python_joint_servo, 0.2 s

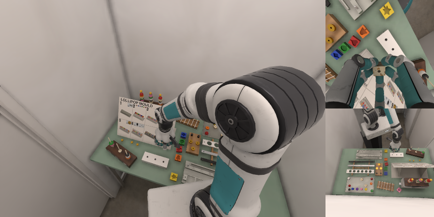R joints -18 6 136 -1 38 -45, 399 111 199, 1 -1 -100, 44 90 -1, 22, tips 0 -18 146, 18 -6 147, 10 15 146, -12 17 148, -20 -6 147. Torso joints 780. Base. Camera 21 176 878, 69 -10 -72, -14 -99 0
arm.servo_j([-0.319, 0.100, 2.373, -0.016, 0.666, -0.781])
arm.gripper.move(0.022)
arm.move_thumb(0.000, -0.018, 0.146)
arm.move_index(0.018, -0.006, 0.147)
arm.move_middle(0.010, 0.015, 0.146)
arm.move_ring(-0.012, 0.017, 0.148)
arm.move_little(-0.020, -0.006, 0.147)
torso.move(0.780)
base.move(0.000, 0.000, 0.000)

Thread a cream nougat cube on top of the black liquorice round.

arm.servo_j([-0.452, 0.137, 2.308, -0.002, 0.693, -0.727])
arm.gripper.move(0.007)
arm.move_thumb(-0.001, -0.008, 0.141)
arm.move_index(0.004, 0.001, 0.139)
arm.move_middle(0.001, 0.003, 0.138)
arm.move_ring(-0.001, 0.000, 0.137)
arm.move_little(-0.002, 0.002, 0.137)
